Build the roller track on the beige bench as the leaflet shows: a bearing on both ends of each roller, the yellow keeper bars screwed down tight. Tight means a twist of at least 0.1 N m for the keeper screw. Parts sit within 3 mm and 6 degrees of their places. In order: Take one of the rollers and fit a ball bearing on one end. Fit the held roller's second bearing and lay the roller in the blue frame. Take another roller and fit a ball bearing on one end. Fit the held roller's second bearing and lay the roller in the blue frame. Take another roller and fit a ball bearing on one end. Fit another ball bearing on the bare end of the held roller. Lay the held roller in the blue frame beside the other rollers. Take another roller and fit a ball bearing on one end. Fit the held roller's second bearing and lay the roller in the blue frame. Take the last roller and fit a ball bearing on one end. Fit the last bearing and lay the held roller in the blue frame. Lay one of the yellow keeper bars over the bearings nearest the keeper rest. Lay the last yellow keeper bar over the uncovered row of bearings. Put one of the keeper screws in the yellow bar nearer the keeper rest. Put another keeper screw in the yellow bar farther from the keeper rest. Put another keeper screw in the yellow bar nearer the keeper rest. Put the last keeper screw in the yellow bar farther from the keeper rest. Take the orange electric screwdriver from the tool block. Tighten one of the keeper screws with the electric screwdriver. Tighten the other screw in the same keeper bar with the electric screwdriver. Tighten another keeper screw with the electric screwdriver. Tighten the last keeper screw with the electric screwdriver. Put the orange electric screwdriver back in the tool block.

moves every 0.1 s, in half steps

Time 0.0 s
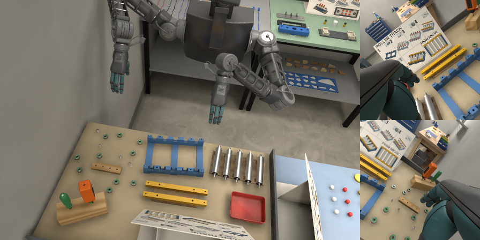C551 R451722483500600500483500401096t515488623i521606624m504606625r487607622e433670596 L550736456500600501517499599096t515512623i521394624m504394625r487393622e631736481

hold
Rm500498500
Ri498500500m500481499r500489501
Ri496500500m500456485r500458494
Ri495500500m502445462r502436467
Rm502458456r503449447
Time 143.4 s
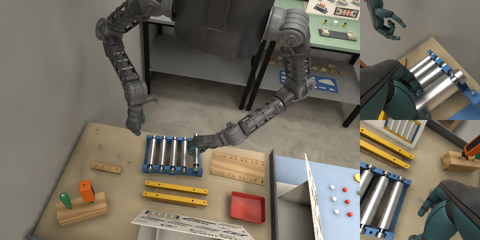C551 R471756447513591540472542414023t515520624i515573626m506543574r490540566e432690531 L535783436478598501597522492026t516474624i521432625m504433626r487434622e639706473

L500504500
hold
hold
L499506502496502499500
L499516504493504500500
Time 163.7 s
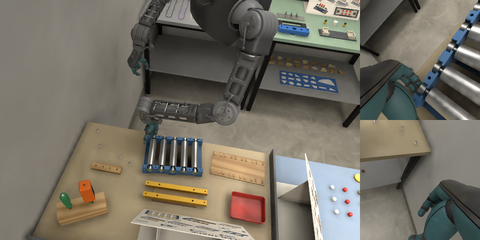C551 R465756541537591521421542455023t515520624i515573626m506543574r490540566e493690629 L479787456481589459463454419072t515497624i524411626m506410625r490460566e557707434

L501450513500494500500i500499500
L500440500500470500500
L499446494501446498500
L499456487501432498500e521510512
L499464477500428500500i500499500
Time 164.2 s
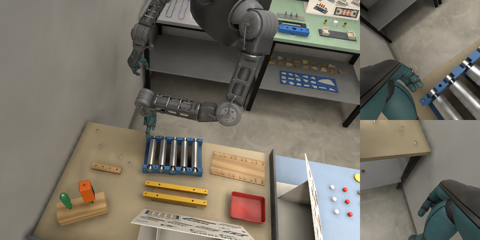C551 R465756541537591521421542455023t515520624i515573626m506543574r490540566e493690630 L480775456495589455489455411072t515497624i524410626m506410625r490460566e560707433

L501472468500426500500
L503480462500426500500
L504488461500426500500
L504494461500428500500
L504498461498428499500
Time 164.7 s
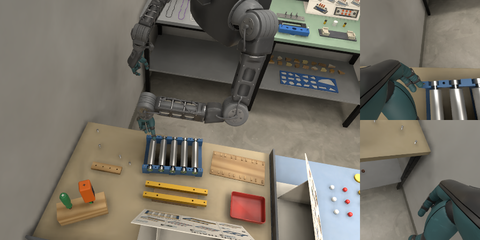C551 R465756541537591521421542455023t515520624i515573626m506543574r490540566e493690630 L482770447523589461545455423072t515497624i524409626m506410625r490460566e566709436

L502500460498428499500
L504500461500426500500
L505500459500426500500
L507500460500428500500
L505500459500428500500e513510527
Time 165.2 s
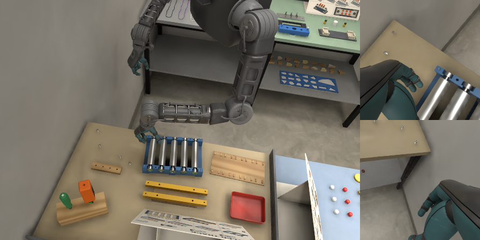C551 R465756541537591521421542455023t515520624i515573626m506543574r490540566e493690630 L483770438542589483582454465072t515497624i524409626m506410625r490460566e570711440

L505500459499428502500e511510530
L508500459498428499500
L509500457498428499500
L509502457500426500500
L510502458500428500500e509502504
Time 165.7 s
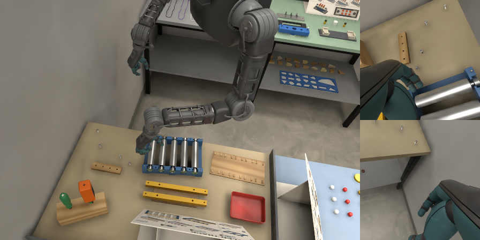C551 R465756541537591521421542455023t515520624i515573626m506543574r490540566e493690630 L485770429544589512586454522072t515497624i524409626m506410625r490460566e572713447

L510502458500428500500e508500499
L511504454498428499500e505500504
L512510457498428499500e506500499
L511520461498430499500e503500500
L510524465499436502500e501500498
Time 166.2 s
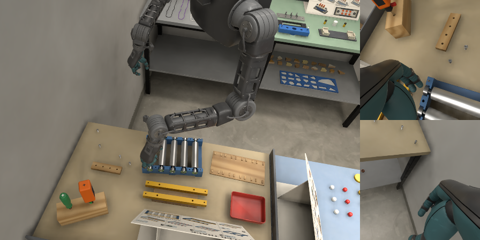C551 R465756541537591521421542455023t515520624i515573626m506543574r490540566e493690630 L487772418530589535556454569072t515497624i524409626m506410625r490460566e573713446

L506530482500450500500e502498497
L503528492500468500500e501500496
L501518496500484500500
hold
hold
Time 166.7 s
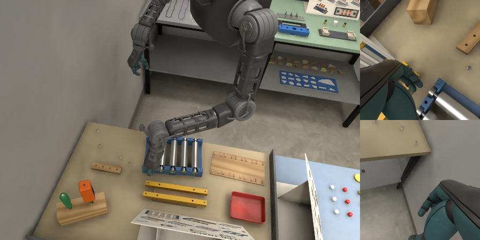C551 R465756541537591521421542455023t515520624i515573626m506543574r490540566e493690630 L488777416519589542537454581072t515497624i524409626m506410625r490460566e573713446

hold
L499520502497502500500
L499540502
L500550507
L500544510
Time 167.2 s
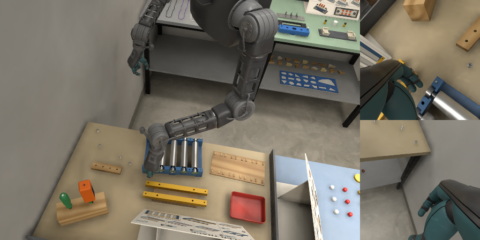C551 R465756541537591521421542455023t515520624i515573626m506543574r490540566e493690630 L488784417519589541537455581072t515497624i524409626m506410625r490460566e572713447

L502530518e502500504
L502514521e508498499
L501504516e508498499
hold
L500500490
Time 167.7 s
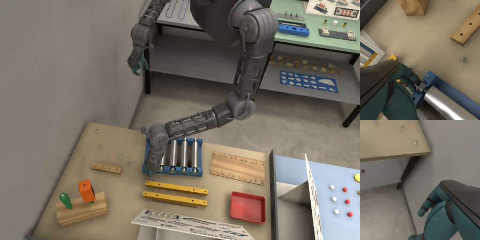C551 R465756541537591521421542455023t515520624i515573626m506543574r490540566e493690629 L488788420519589540537455581073t515497624i524409626m506410625r490460566e573713447

L503500475
L529500474
L559500483
L589502493
L595500495
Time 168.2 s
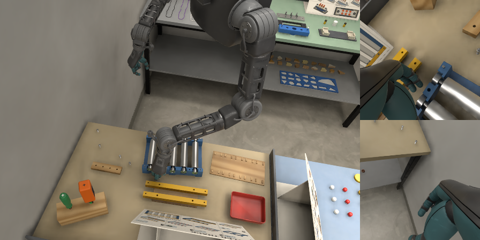C551 R465756541537591521421542455023t515520624i515573626m506543574r490540566e493690630 L498788416519589541537455581072t515497624i524409626m506410625r490460566e582712446

L592500500
L580500506
L548500515
L519500521
L500500520
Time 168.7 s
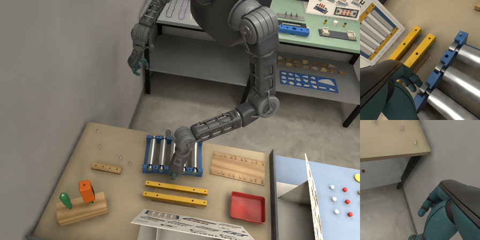C551 R465756541537591521421542455023t515520624i515573626m506543574r490540566e493690630 L514788418519589541538455581072t515497624i524409626m506410625r490460566e597710449

hold
L499500487
L502500474
L527500473
L561500485
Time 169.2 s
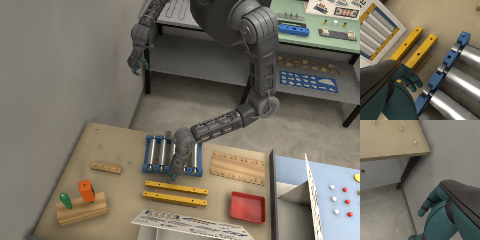C551 R465755541537591521421542455023t515520624i515573626m506543574r490540566e493690630 L515788415519589541538455581073t515497624i524409626m506410625r490460566e598709448

L589502493
L595500495
L592500500e577464506
L580500506
L548500515
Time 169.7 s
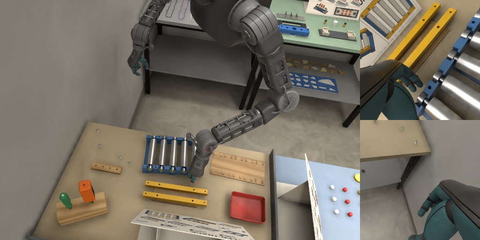C551 R465756541537591521421542455023t515520624i515573626m506543574r490540566e493690630 L537788415519589541538455581072t515497624i524409626m506410625r490460566e616702450

L518500523
L500500520
hold
L500500503
hold
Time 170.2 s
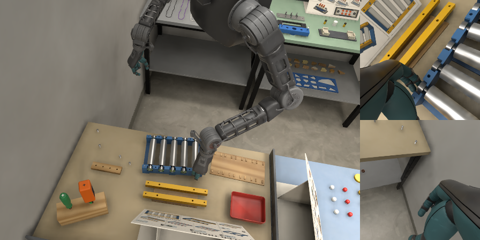C551 R465756541537591521421542455023t515520624i515573626m506543574r490540566e493690630 L540788418519589541537455581073t515497624i524408626m506410625r490460566e618701452

Li499502500
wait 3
Li500503500
L500502503
hold
hold
L500500503i501503500
hold
Li501504500
L501500496
L500500483
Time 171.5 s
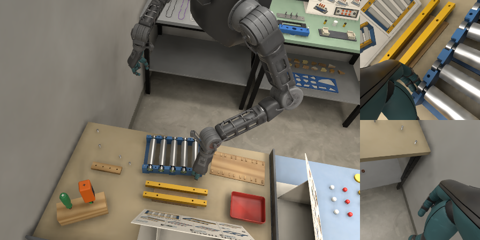C551 R465756541537591521421542455023t515520624i515573626m506543574r490540566e493690630 L540788418519589541537455581072t515497624i524409625m506410625r490460566e618701452

L498488476
L498464479i500501500
L489444475496496502500i499498500
L472436460488490503500
L450448439475484507500
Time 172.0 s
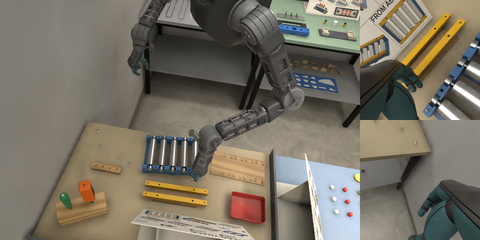C551 R465756541537591521421542455023t515520624i515573626m506543574r490540566e493690630 L536777409516592536535460585072t515497624i523410625m506410625r490460566e618700449

L434472428469480509500i500499500
L427496423466478510500
L424506420466476510500e427534494
L427510420466478510500
L431516425469480509500
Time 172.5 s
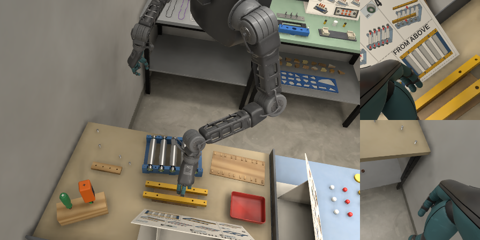C551 R465756541537591521421542455023t515520624i515573626m506543574r490540566e493690630 L517777388503599510519489598072t515497624i523410625m506410625r490460566e603708448

L445524443475484507500
L466530465483490503500
L486528485492496501500
L496518495
L498506499499500502500
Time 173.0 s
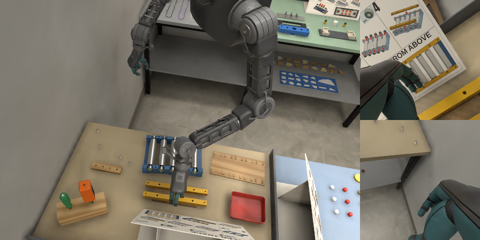C551 R465756541537591521421542455023t515520624i515573626m506543574r490540566e493690629 L511782382500600501513499599072t515497624i523410625m506410625r490460566e592711448

hold
L502500501
L502502501t500493500i500507500m500506500
L500512500497500500500t500487500i500513500m500512500
L501526498494500501500t500487500i500513500m500512500
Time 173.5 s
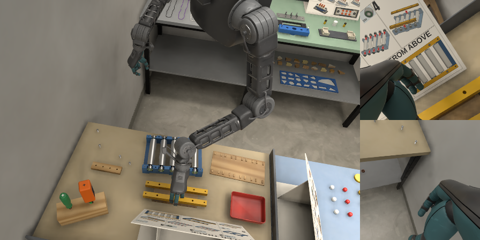C551 R465756541537591521421542455023t515520624i515573626m506543574r490540566e493690630 L511784382500600499513501599055t515489624i523419625m506418625r490460566e592711448

L500534500493502500500t500488500i500512500m500512500
L500534500493502500500t500490500i500505500m500510500
L500532500i500505500m500505500
L500532500t500498500i500504500m500504500
L500528500t500502500i500501500m500501500
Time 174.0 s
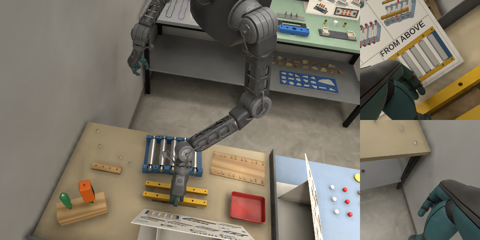C551 R465756541537591521421542455023t515520624i515573626m506543574r490540566e493690630 L511792381500600496514504599033t515478624i523429625m506429625r490460566e589712450

L500522500t500495499i500502500m500505499r500500499
L500512500t500498500m500501500r500501500
Lt501494499i500503500m500503499r500500499
Lt500501500i500501500m500498500r500500501
hold
Li500499500
Lt500497500i500504500m500504500
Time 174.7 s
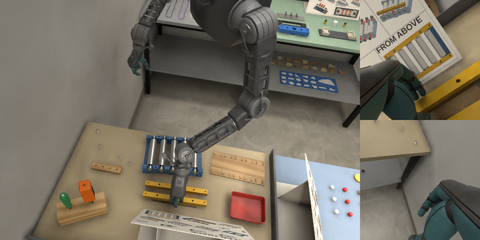C551 R465756541537591521421542455023t515520624i515573626m506543574r490540566e493690630 L511794381500600496514504599030t515476624i523431625m506430625r490460566e588712450

hold
Li500504500
Lt500498500i500504500m500504500
Lt500498500i500504500m500504500
Lt500498501i500504500m500504500
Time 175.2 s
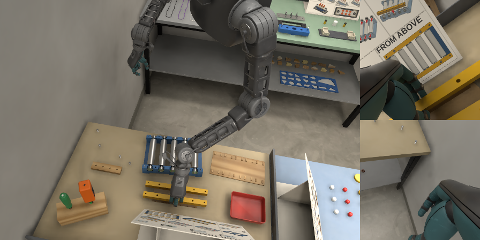C551 R465756541537591521421542455023t515520624i515573626m506543574r490540566e493690630 L511794381500600496514504599020t515472624i524437625m506436625r490460566e588712450

Lt500498501i501500500m500504500
Lt500498500i500502500m500501500
Lt501489497i499506498m500504498r500500497
Lt502481494i498510497m500508496
Lt502479492i498511496m499510495r500500497
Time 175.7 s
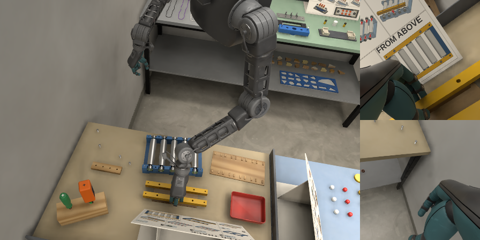C551 R465756541537591521421542455023t515520624i515573626m506543574r490540566e493690630 L511794381500600496514504599016t515469624i524438625m506438625r490460564e588712450

Lt502479492i498512496m499511495r500500497
Lm499511496r500500497
Lr500500497
Lr500500497
hold
Lt502479493r500499497
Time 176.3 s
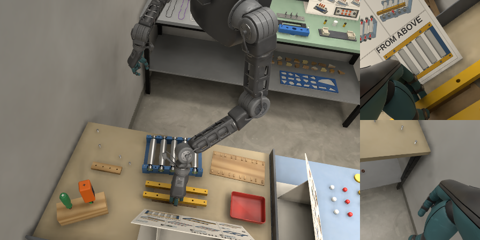C551 R465756541537591521421542455023t515520624i515573626m506543574r490540566e493690630 L511794381500600496514504599015t515469624i523439625m506439625r490460559e588712450

hold
L500500497
Lr500499499
hold
hold
L500496500r500499499
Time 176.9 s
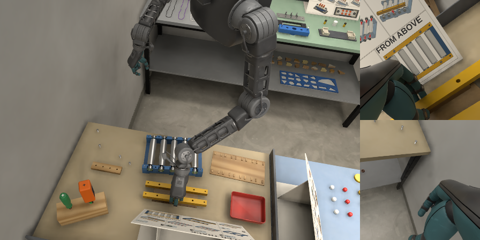C551 R465756541537591521421542455023t515520624i515573626m506543574r490540566e493690630 L511794381500600496514504599015t515470624i523439625m506439625r490458556e588712449

L500490500
L500478500e512498494
L500466500
L500446500
L499430509
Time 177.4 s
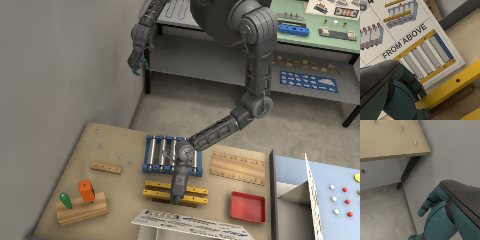C551 R465756541537591521421542455023t515520624i515573626m506543574r490540566e493690630 L511788381500600496514504599015t515470624i523439625m506439625r490457556e591712449

L498422533502498501500
L496428564503494500500
L492454593503492500500e514504549
L487478607504490501500e507504552
L489496608506490499500e508500530
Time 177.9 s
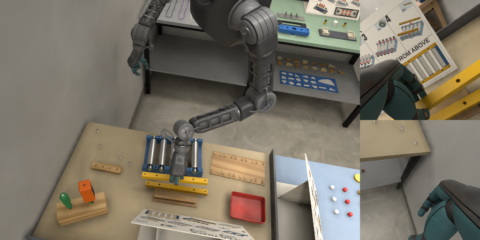C551 R465756541537591521421542455023t515520624i515573626m506543574r490540566e493690630 L509774398500600497509503600015t515470624i523439625m506439625r490457556e596712458

L490502599504492498500e506500522
L493512571503494500500e505498504
L496520544e503498490
L497516515e502498484
hold
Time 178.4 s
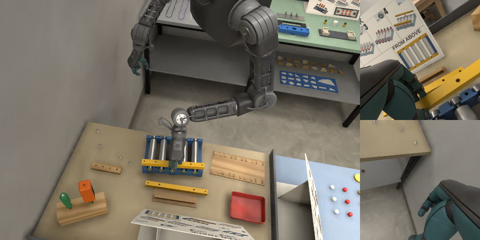C551 R465756541537591521421542455023t515520624i515573626m506543574r490540566e493690629 L508777414500600499504501600015t515470624i523439625m506439625r490457556e597711459

hold
hold
hold
L500502500498500499500
L500506500496502499500
L499510502492502501500
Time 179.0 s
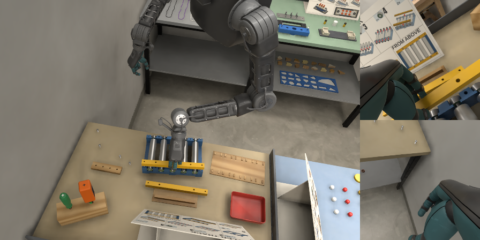C551 R465756541537591521421542455023t515520624i515573626m506543574r490540566e493690630 L508777414500600498505502600015t515470624i523439625m506439625r490457556e597712459

L502512501490502500500
L500512503490502500500
L499512502490502500500
L499512502490502500500
L500512500493502500500
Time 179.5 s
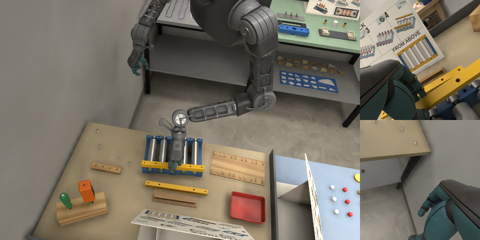C551 R465756541537591521421542455023t515520624i515573626m506543574r490540566e493690630 L508781414500599490507510599015t515470624i523439625m506439625r490457556e597712460

L500510500
L500510500500500500500
L500508500503500500500
L499506502504500501500
L500504503
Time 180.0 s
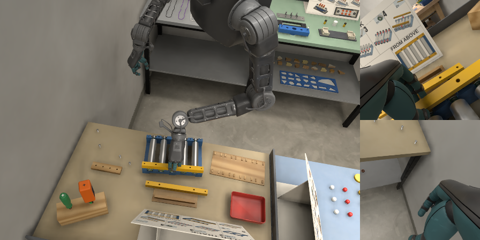C551 R465756541537591521421542455023t515520624i515573626m506543574r490540566e493690630 L508783414500599490507510599015t515470624i523439625m506439625r490457556e597712460

L500504503503500500500
L499504502503500500500
L498504499503500500500
L500504500
L500502500
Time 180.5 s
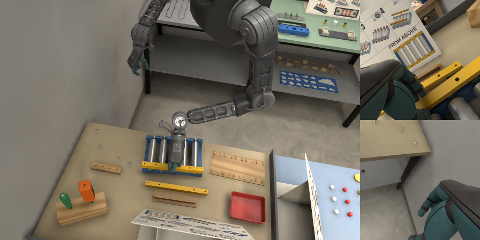C551 R465756541537591521421542455023t515520624i515573626m506543574r490540566e493690630 L508784415500600492507508599015t515470624i523439625m506439625r490457556e596712460

L500504500
L500504500503500500500
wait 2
Lt501478492
hold
Lt500485495i499508498m500507497
Lt500496499i500502499m500502499
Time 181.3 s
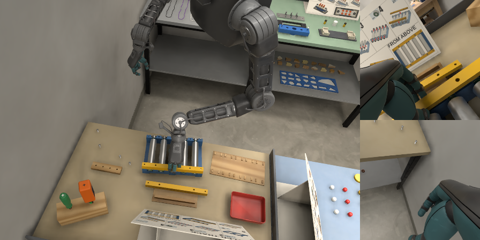C551 R465756541537591521421542455023t515520624i515573626m506543574r490540566e493690630 L508785415500600493507507599016t515469624i523439625m506439625r490457556e596712460

Lt500501500i500499500m500499500
L500500500t500503500i500497500m500497500
Lt500503500i500497500m500497500
hold
Lt500501500i500498500m500497500r500501502
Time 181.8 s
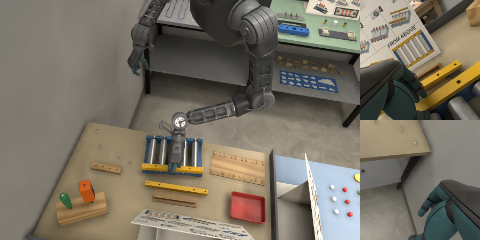C551 R465756541537591521421542455023t515520624i515573626m506543574r490540566e493690630 L508785415500600493507507599023t515473624i524435625m506435625r490457556e596712460

Lr500501504
L501494498
L501474498
L504454488r500501503
L512452459503504500500i500499500r500501504e521490471
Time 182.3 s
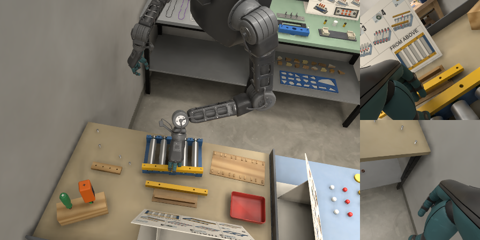C551 R465756542537591521421542455023t515520624i515573626m506543574r490540566e493690630 L508780414500600493507507599025t515473624i524434625m506433625r490458560e597712459

L522466429506506499500r500501505e525486452
L525490412507508500500r500501504
L521514419509508501500
L515530445507506500500
L508532471503504500500r500500501
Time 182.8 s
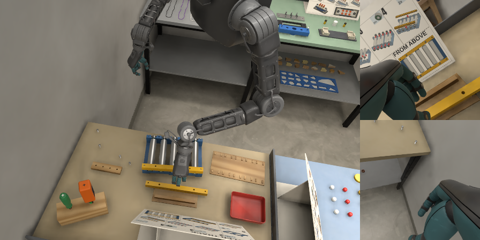C551 R465756541537591521421542455023t515520624i515573626m506543574r490540566e493690630 L513779396500600499513501599025t515473624i524433625m506433625r490460565e601708448

L501522491
hold
hold
hold
L500504500t500502501i500498500m500498500
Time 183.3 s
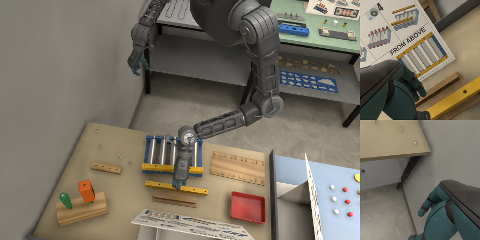C551 R465756541537591521421542455023t515520624i515573626m506543574r490540566e493690630 L513782395500600499514501599025t515473624i524433625m506433625r490460566e601709448

L498522499506500499500t500503501i500497500m500497500
L496540495507500497500t500503500
L496548495507500497500
L497548498
L498540499
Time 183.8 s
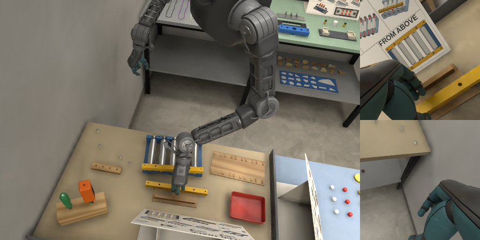C551 R465756541537591521421542455023t515520624i515573626m506543574r490540566e493690630 L513792394501600503514496599031t515476624i524430626m506430625r490460566e596710447

L500528500
L500514500
hold
L500500500
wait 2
Lt500495500i500505500m500505500
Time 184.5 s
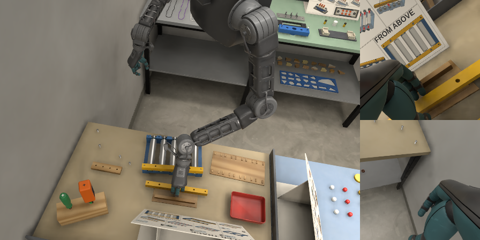C551 R465756541537591521421542455023t515520624i515573626m506543574r490540566e493690630 L513795394501600503514497599031t515477624i524430626m506430625r490460566e595710448

hold
Li500506500m500505500
Lt500496500i500506500m500505500
Lt500497500i500506500m500505500
Lt500497501i500501500m500506500
